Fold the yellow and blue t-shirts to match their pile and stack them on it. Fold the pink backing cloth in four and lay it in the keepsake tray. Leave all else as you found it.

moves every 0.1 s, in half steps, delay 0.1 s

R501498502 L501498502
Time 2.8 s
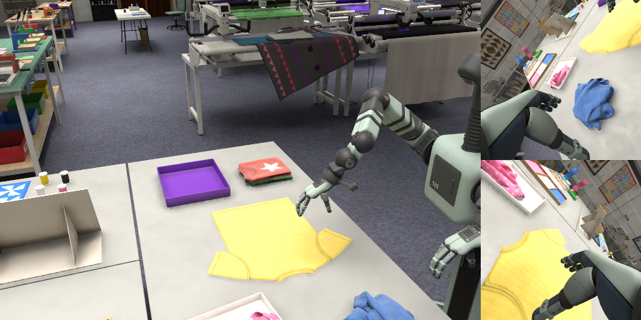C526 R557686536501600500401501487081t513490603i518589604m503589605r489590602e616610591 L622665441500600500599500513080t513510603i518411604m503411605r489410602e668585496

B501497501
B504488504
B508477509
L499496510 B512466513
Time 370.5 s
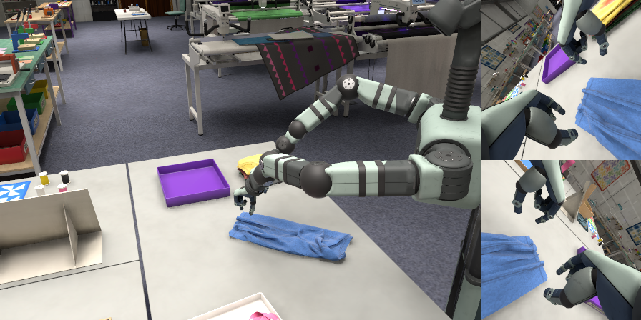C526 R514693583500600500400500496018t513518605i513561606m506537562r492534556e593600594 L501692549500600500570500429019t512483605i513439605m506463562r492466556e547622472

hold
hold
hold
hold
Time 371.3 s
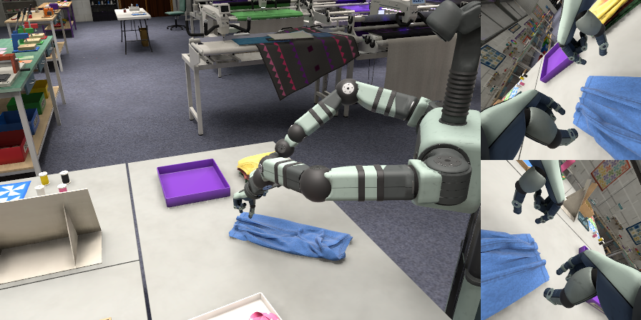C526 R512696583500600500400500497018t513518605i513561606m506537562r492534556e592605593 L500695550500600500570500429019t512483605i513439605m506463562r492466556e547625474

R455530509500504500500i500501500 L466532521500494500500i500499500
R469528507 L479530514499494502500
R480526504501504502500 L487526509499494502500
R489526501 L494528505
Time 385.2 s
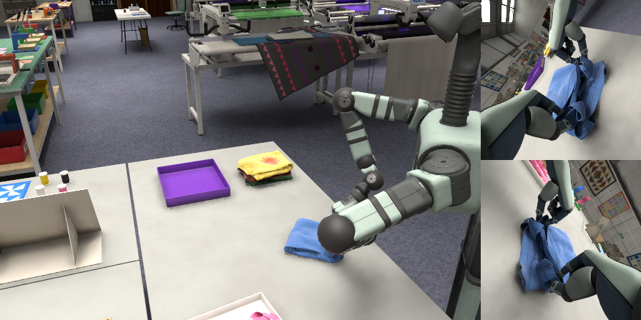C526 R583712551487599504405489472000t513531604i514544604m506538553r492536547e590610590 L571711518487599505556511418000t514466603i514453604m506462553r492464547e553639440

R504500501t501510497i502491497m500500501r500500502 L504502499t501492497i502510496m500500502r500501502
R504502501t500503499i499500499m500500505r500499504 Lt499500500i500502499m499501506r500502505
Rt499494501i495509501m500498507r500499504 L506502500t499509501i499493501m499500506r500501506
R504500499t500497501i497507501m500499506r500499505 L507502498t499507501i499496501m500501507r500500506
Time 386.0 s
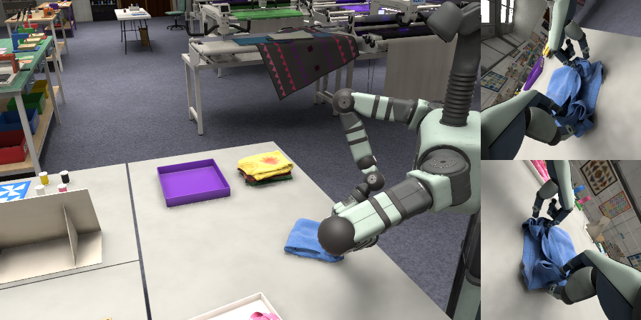C526 R584713551488599504404490472009t512524604i512555605m506537562r492534555e590610590 L572712518488599505555510417011t512477604i513444605m506464562r492466556e553640440

R526500496497494489500 L522498488495506490500
R528500496497494489500 L527500485495506490500
R525500495495494488500 L525500487495506488500
R518498497495494488500 L517498491495506488500e493474510
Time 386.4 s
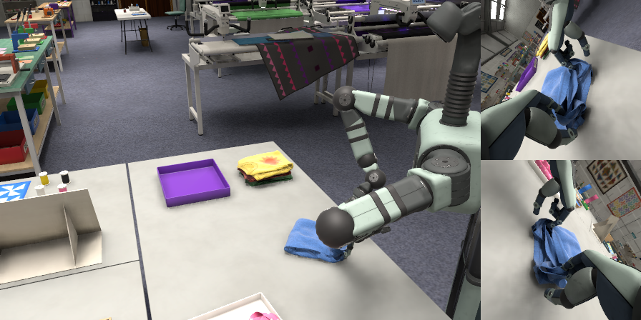C526 R589713550497600501405497468018t512518604i513561605m505537563r492534555e591608590 L577712515496600502552504415017t512482604i513440606m506464562r492466556e551634440

R511494499499496491500 L510496495494504492500e488472519
R504488501502498494500 L503490497495500494500i500499500
R499480502502500494500 L500480500495500496500
R499472502502500494500i500501500 L498474499494500498500
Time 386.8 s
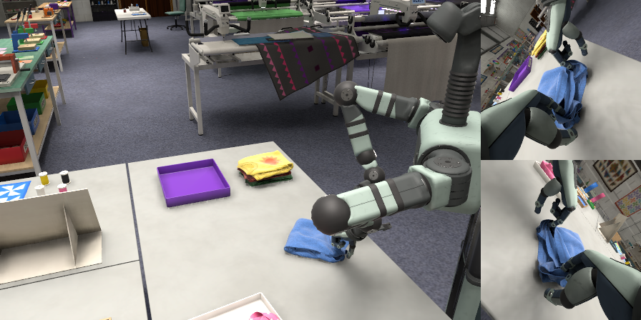C526 R590711550503600501406503466018t512518604i513561605m505537563r492534555e591603588 L578710514502600499550498414018t512482604i513439606m506464562r492466556e549628443

R501470504502500494500 L498472499494500498500
R498472506504500495500t501498500i500502500 L496472501494500498500t501502500i500499500
R492472506501502498500 L493474504496496499500
R487472509499506502500t500498500 L486474506500494500500t500502500
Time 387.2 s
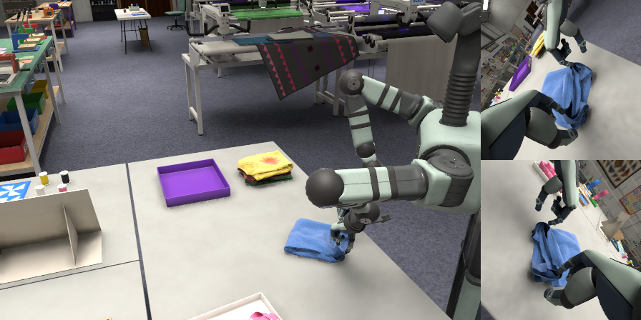C526 R590705550507600502406507466020t513517604i513562605m505537563r492534555e592592581 L577704514503600495550494414019t513483604i513438606m506464562r492466556e547617453

R478472512498508506500i500501500 L477474514503494503500i500498500
R469470513498506506500t500498500i500501500 L471472518505492504500t500501500e502476501
R460472515499506504500i500502500 L466474521503492503500t500502500i500498500
R457476516499508504500t500498500 L461478524504494501500
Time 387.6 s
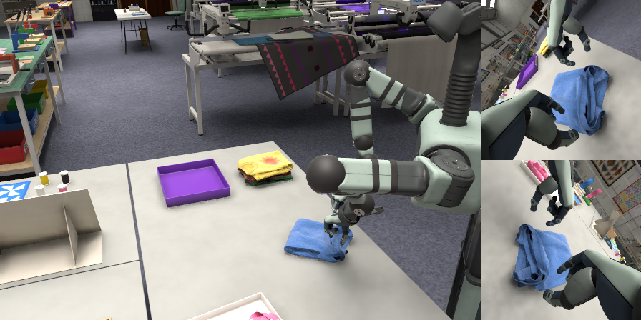C526 R584699553504600501404504471022t513515604i513563605m505537563r492534555e596584581 L571698517502600497555497417022t513484604i513436606m506464562r492466556e547609455

R459482517498508506500t500498500i500502500 L459482523504494501500t500502500i500498500
R459488517498506506500 L460486521503492503500i500499500
R460494515499508502500t500498500 L462494522503492503500t500502500i500498500
R462496516500508500500i499501500 L464498520501492502500i500499500
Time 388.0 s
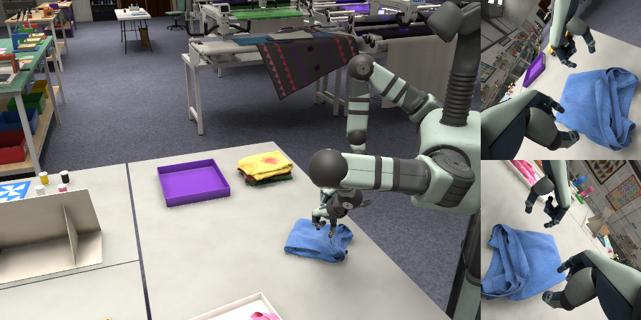C526 R574696557501600499403500476025t513513604i513565605m505537563r492534555e599580582 L562695522500600500559500420024t513486604i513435606m506464562r492466556e548605455

R460498513502508501500t500498500i499502500 L463500518500490500500t500502500i500498500
R460500515502510501500i500502500 L463500520500490500500
R459498512499510502500 L461498519500492500500t500502500e498508506
R459498512499510502500t500499500i500501500 L459498519500492500500i500499500e498506506
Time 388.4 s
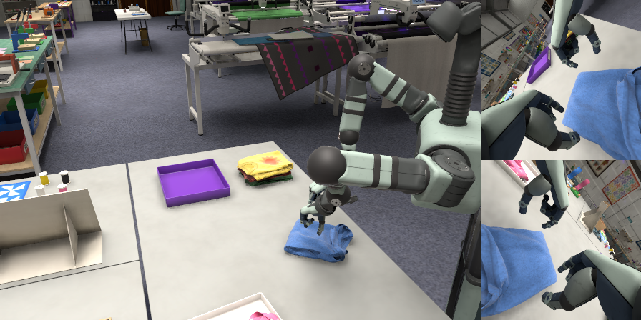C526 R565696560501600500401501483028t512512604i513567605m505537563r492534555e599579580 L553695527500600500565500424027t513488604i513433606m506464562r492466556e548604457

R458500514500508500500t500498500i500501500 L459498519500490500500i500498500e499502510
R460500513500508500500 L461496519499492502500t500501500
R476500509t500499500 L478498512499496502500i500499500
L494498505502498501500
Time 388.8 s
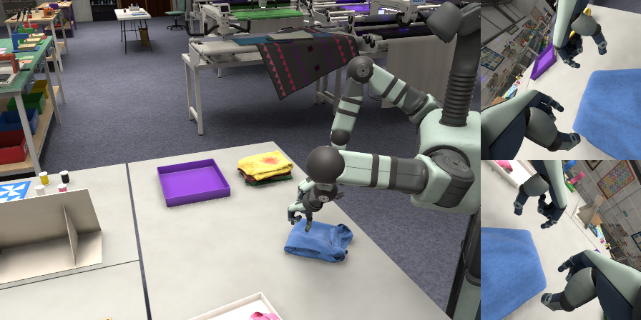C526 R555696562500600499401500489030t512510604i513568605m505537563r492534555e598581579 L544695530500600500569500428029t512489604i513431606m506464562r492466556e548605459

hold
hold
L502498499
hold
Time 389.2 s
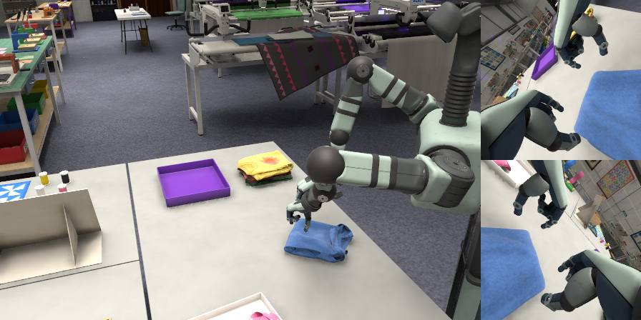C526 R555696562500600500401500490030t512510604i513568605m505537563r492534555e598581579 L544695531500600501570500428029t512490604i513431606m506464562r492466556e548605459

R496508499 L497508503
R490526499 L489528507
R485538500 L485540508
R484540499 L485540508
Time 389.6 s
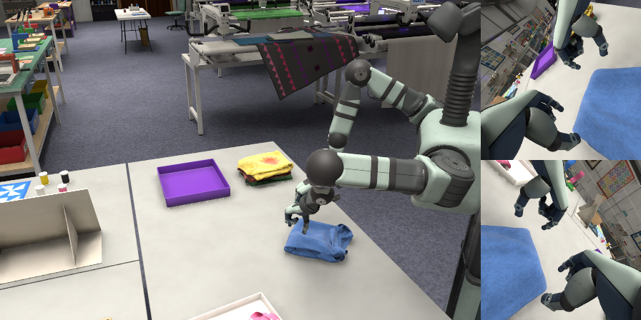C526 R553700562500600500401500489030t512510604i513568605m505537563r492534555e596584579 L542699531500600500570500428029t512490604i513431606m506464562r492466556e547607460

R486536498 L488536507
R492534498 L493530504
R498530499 L498526501
R502524501 L502524501
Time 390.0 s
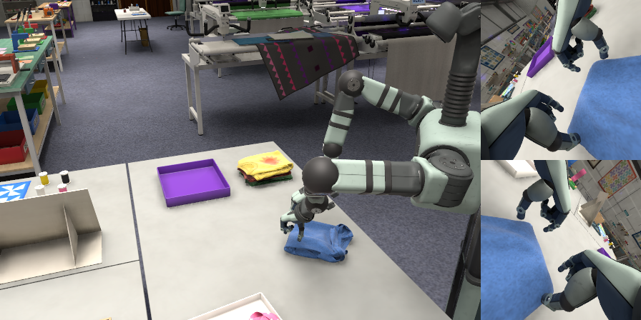C526 R550708562501600500401501489030t512510604i513568605m505537563r492534555e592592579 L539707533500600500570500428029t512490604i513431606m506464562r492466556e546613462

R502522501 L504522501
R502520501 L502520499
R504518501 L502520499
R504516499 L502516499
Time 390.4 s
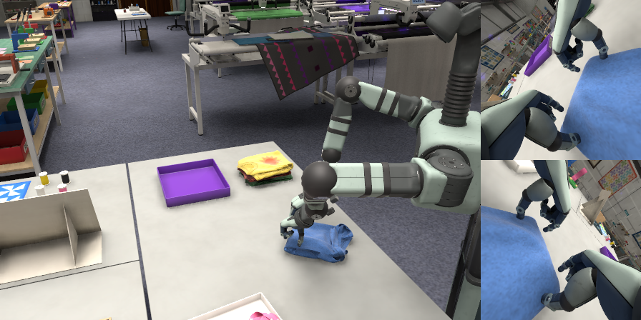C526 R550713562500600500401500489030t512510604i513568605m505537563r492534555e590597579 L539712533500600500570500428029t512490604i513431606m506464562r492466556e546617463

R502516499 L502514499
R502514501 L504514501
R502512501 L504514501
R502510501 L502512501
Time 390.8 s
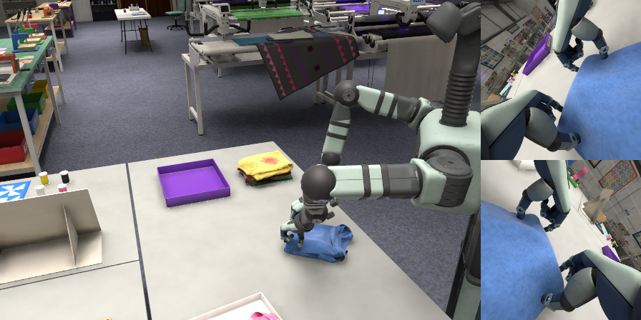C526 R551717562500600500401500489030t512510604i513568605m505537563r492534555e589600579 L540716533500600501570500428029t512490604i513431606m506464562r492466556e546619463

R502510499 L502512501
R502508499 L502510501e501516498
R502506501 L501508498
Rt501500500
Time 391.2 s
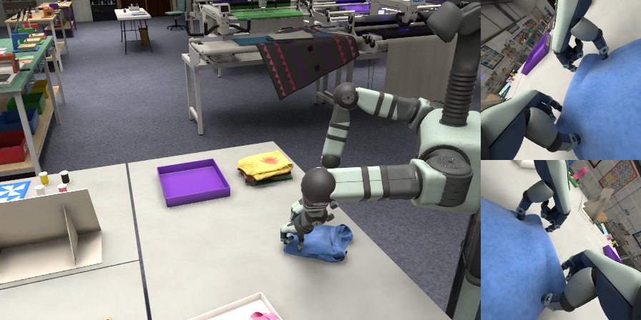C526 R551718562500600500401500489030t512510604i513568605m505537563r492534555e588602579 L540717533500600501570500428030t512490604i513431606m506464562r492466556e546621464

hold
Lt501500501
L502506499
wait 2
Rt500502500i500498500
R504504499t500507500i500493500m501500499r500500499 L503508497t500493499i500507499r500500499
Rt500503500i500497500m501500500r499500500 Lt501486498i501514498m500500498r500500497
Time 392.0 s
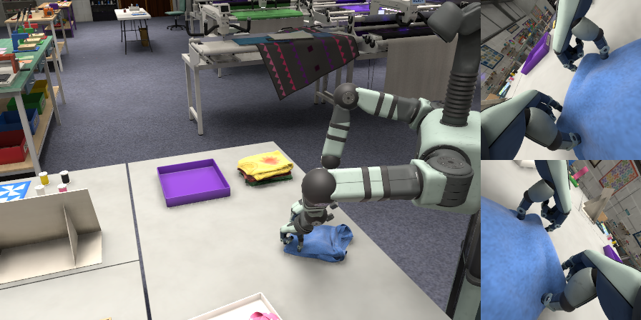C526 R551718562501600500401501489030t513510604i513568605m505537563r492534555e588603579 L539717533500600500570500428030t513490605i513431606m506464562r492466556e546622463

R504504501t500504500i500497500 L506508495t501481497i502518497m500500497
R504504501t501511499i501492499m500500498r500500499 Lt501481497i501515497
R506504502t502517498i502485497m500500497r500500497 L502506499t501483497i501512498m500500497r500500498
Rt502519497i502484496 L502506499t501486497i501510498m500500497r500500498
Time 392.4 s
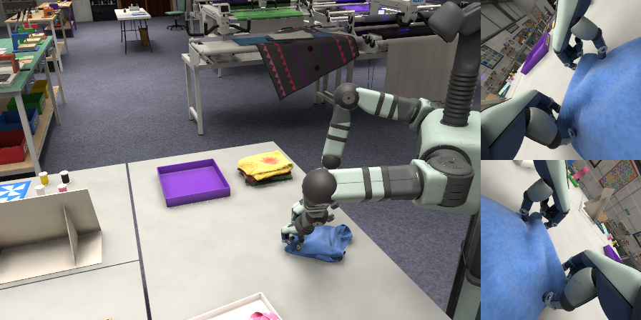C526 R551718562501600500401501489023t512514604i513562605m506537562r491534555e588603579 L540718532501600500570500428010t513478603i514447603m506464559r492466553e546622463

R504504501t501516497i501487497m500500497r500500498 L503504497t501488497r500500498
R504504499t501512497i501491498r500500498 L504504495t501488497i501510497m500500497r500500498
R506502500t501510497i501492498m500500497r500500498 L506504495r500500498
Rt501510497i501492497r500500498 Lt501488497i501511496m500500498r500499498
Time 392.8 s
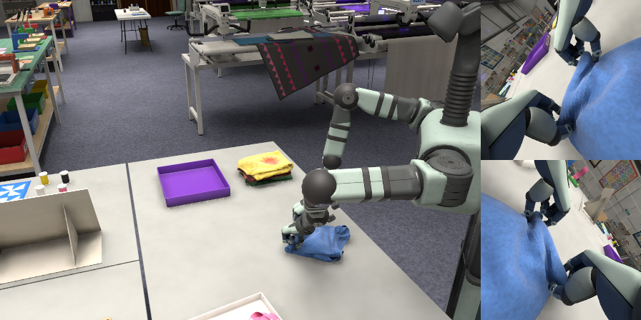C526 R552719562500600500401500489001t513529602i514548603m506537558r491534552e588603579 L541718532500600501570500428003t513472603i514449604m506464556r492466550e546622463

R506502502t501510497i501491497m500500497r500501498 L506506495i502512496m500499498r500499498
R508502502r500501498 L506506495t501488496
Rt501510497i501490497m500500498r500501498 L506506495i502513496r500499499
R506502500t501510497m500501498r500501498 L506506495t502488496r500499499
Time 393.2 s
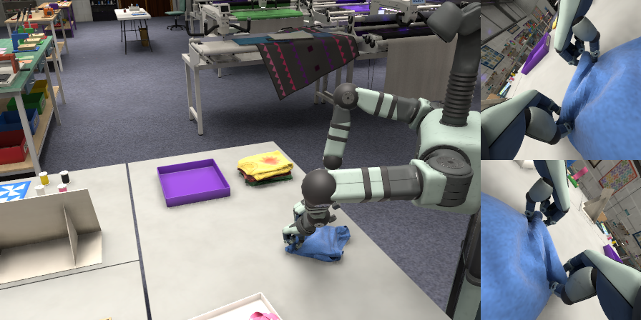C526 R553719562500600499401500489000t513531602i514549603m506537555r491535549e588603579 L541718532500600501570501428002t512471603i513449604m506463553r492465548e546622463

R508502500i501489496
Rt501511497r500501499 L504506495498500499500r500499499
Ri502488496 Lt502488496i503514495
R504502501
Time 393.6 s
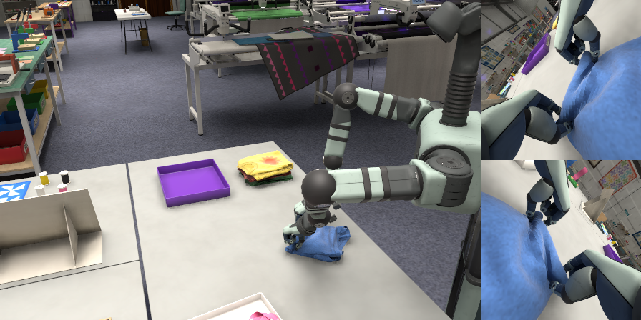C526 R553719562500600499401500490000t513532603i514549604m506538553r491536547e588603579 L541718531500600501570501428001t513470603i513449604m506463553r492464547e546622462

Rt502511496
Rt502512496i502487495 L505506497
hold
R506502502
Ri502486495
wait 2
Rt502513495
hold
L505504497
R506496500 L506498495
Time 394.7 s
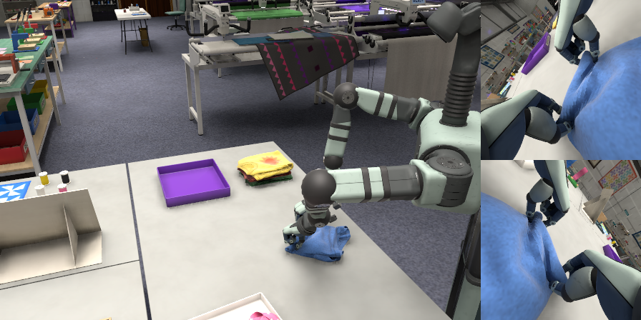C526 R553718562500600499401500490000t513532603i514548604m506538553r491536547e588602579 L541718531500600501570501428001t513470603i515449605m506463553r492464547e546622462

R508488500i502486494 L508490494
R508482500 L508484494
R509478499 L505478497i501514495
R507476498 L505476497
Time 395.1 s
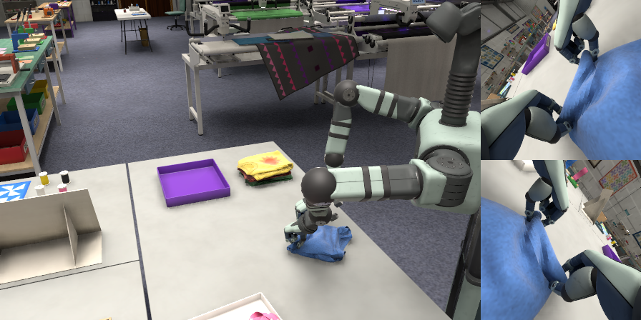C526 R554716562500600500401500489000t513531603i516548604m506538553r491536547e589600579 L542715531500600500570500428000t513469603i515450604m506463553r492464547e546620462

R507478498 L506476500t501488496
R507476498 L504476499i501514495
R507474498 L505474497t501487496
R506472500 L507472498
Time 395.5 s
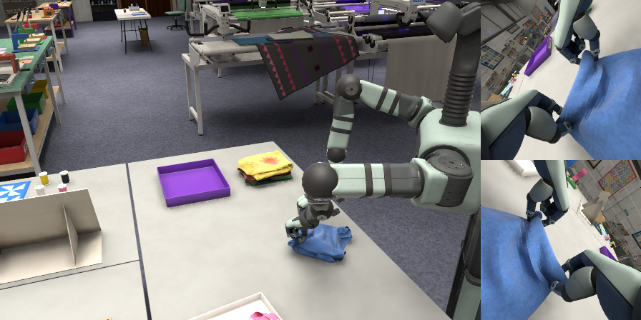C526 R555711561500600500401500489000t513531603i516548604m506538553r491536547e590595579 L543710530500600500570500428000t513470603i515451605m506463553r492464547e546616461

R508472500 L509472499t501486495i501515494
R509472499 L507472498
R509472499 L507470496
R509468497 L509468497
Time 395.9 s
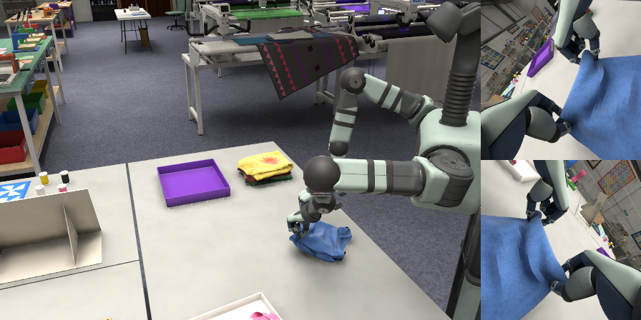C526 R557705561500600500401500490000t513531603i516548604m506538553r491536547e593589578 L544704530500600500570500428000t512469603i513451605m506463553r492464547e547612460

R509466497 L511466497e503480497
R509466499 L509466497e504480495
R511466499 L509464497e504478493
R511464497 L511464497
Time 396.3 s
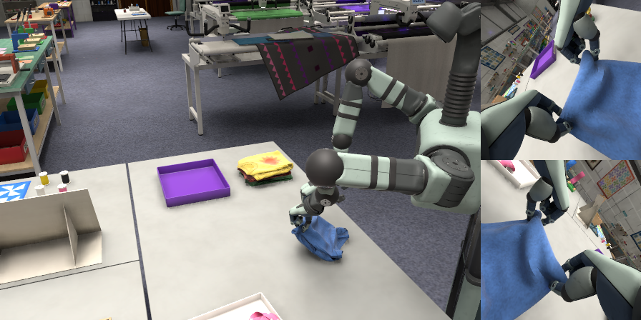C526 R558698560500600500401500490000t513531603i516548604m506538553r491536547e596583578 L546697529500600500570500428000t512469603i513451605m506463553r492464547e547607459

R509464497 L511466497
R507478498 L507478498
L504492499
hold
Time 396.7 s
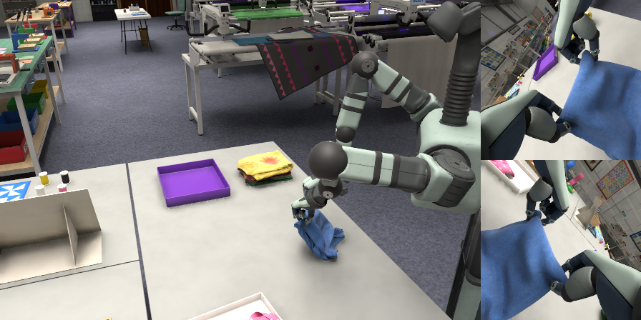C526 R560692560500600500401500490000t513531603i516548604m506538553r491536547e600577577 L548691529500600500570500428000t512469603i513451605m506463553r492464547e549602458

hold
hold
hold
hold
R502476501 L500476500
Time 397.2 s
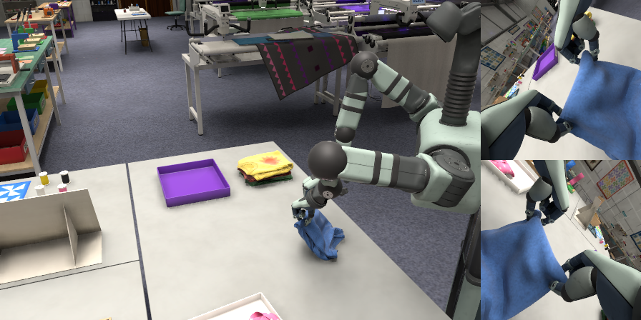C526 R559692560500600500401500490000t513531603i516548604m506538553r491536547e600577577 L548691529500600500570500428000t512469603i513451605m506463553r492464547e549602458

R499454502 L498454501
R499446504 L498444501
R499446504 L497446503
R497448503 L494448505
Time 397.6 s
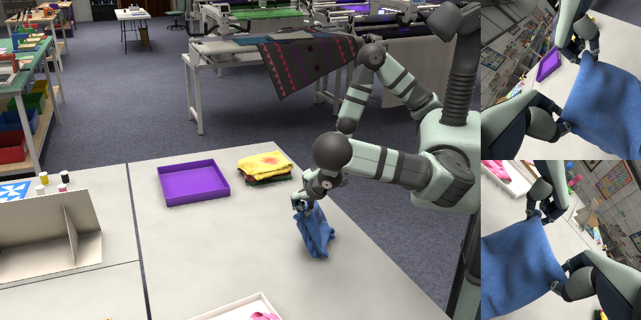C526 R559683560500600500401500490000t513531603i516548604m506538553r491536547e605570576 L547682529500600500570500428000t512469603i513451605m506463553r492464547e550596457

R494450505 L493450504
R492450506 L493450504e512478487
R489450507 L493450504
R487450509 L490450505
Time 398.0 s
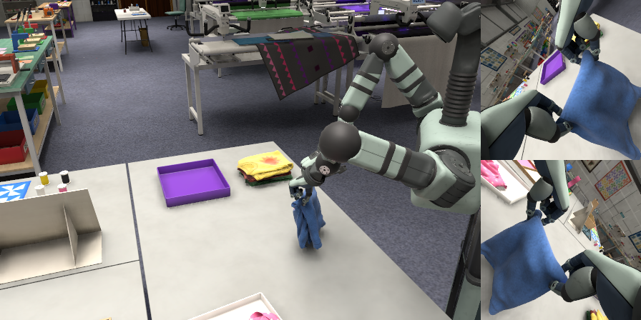C526 R557672561500600500401500490000t513531603i516548604m506538553r491536547e613563576 L545671530500600500570500428000t512469603i513451605m506463553r492464547e554589455

R487450509 L489450509
R484454510 L483452509
R480456511 L478454510
R476456511 L474454511
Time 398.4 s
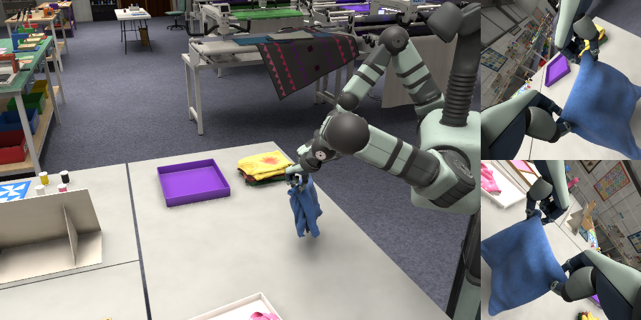C526 R553662563500600500401500489000t513531603i516548604m506538553r491536547e620558576 L541661532500600500570500428000t512469603i513451605m506463553r492464547e557584453

R471456512 L471454512
R469456513 L469456513
R467454513 L465454512
R464454514 L463454512
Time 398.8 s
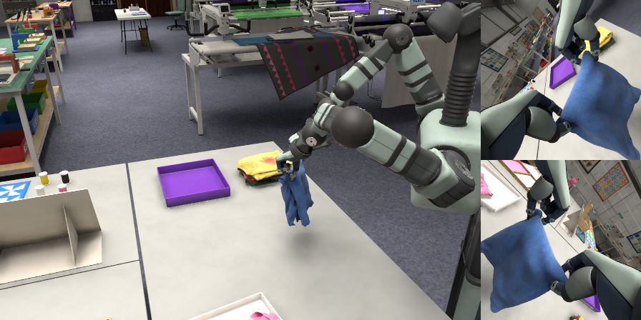C526 R546652566500600500401500489000t513531603i516548604m506538553r491536547e623557577 L534651535500600500570500428000t512469603i513451605m506463553r492464547e559580453

R462456516 L460456513e498498512
R460458515 L459460517
R462462516 L462466516
R478476510 L476478509
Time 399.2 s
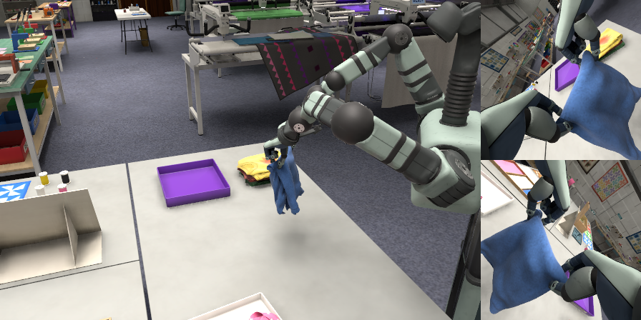C526 R537643569500600500401500489000t513531603i516548604m506538553r491536547e623557577 L525642538501600500570500428000t512469603i513451605m506463553r492464547e559578455

R495490503
hold
hold
hold
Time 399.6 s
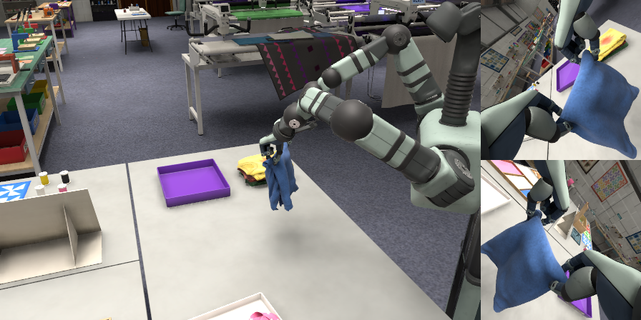C526 R535641570500600500401500489000t513531603i516548604m506538553r491536547e622557577 L523640539500600500570500428000t512469603i513451605m506463553r492464547e560578457

hold
hold
L502500501
hold
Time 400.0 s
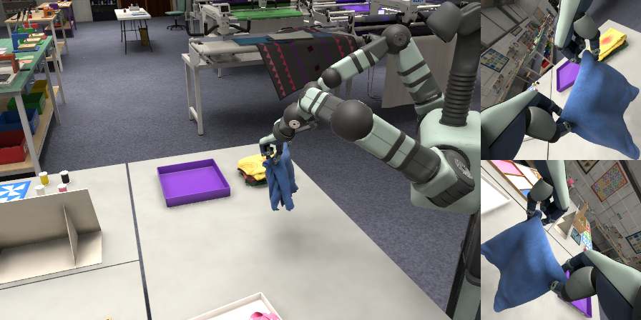C526 R535641570500600500401500489000t513531603i516548604m506538553r491536547e622557577 L522640539500600500570500428000t512469603i513451605m506463553r492464547e560578457

L502498499
hold
hold
hold
